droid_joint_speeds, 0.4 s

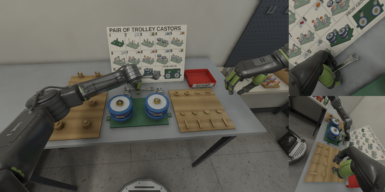R joints 125 76 -117 98 129 -75 -56, 417 -338 165, 0 0 -100, 27 96 0, 15, tips 15 32 124, 24 61 126, 6 62 125, -10 40 66, -21 39 60. L joints 71 18 -79 81 37 -74 65, 599 33 -12, 1 -1 -100, -100 0 -1, 13, tips 18 -27 106, 17 -67 107, 6 -44 75, -10 -40 66, -22 -39 59. Torso joints 380. Base. Head 0 48. Camera 102 -2 489, 67 0 -75, 0 -100 0

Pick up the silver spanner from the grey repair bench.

[0.00, 0.00, 0.00, 0.00, 0.00, 0.00, 0.00, 0.85, 0.000, 0.000, 0.000, 0.000, 0.000, 0.000, 0.000, 0.000, 0.000, 0.000, 0.000, 0.000, 0.000, 0.000, 0.000, 0.00, 0.00, 0.00, 0.00, 0.00, 0.00, 0.00, 0.94, 0.000, -0.013, 0.000, 0.001, 0.013, 0.000, 0.000, 0.000, 0.000, 0.000, 0.000, 0.000, 0.000, 0.000, 0.000, 0.000, 0.000, 0.000, 0.000, 0.00, 0.00]
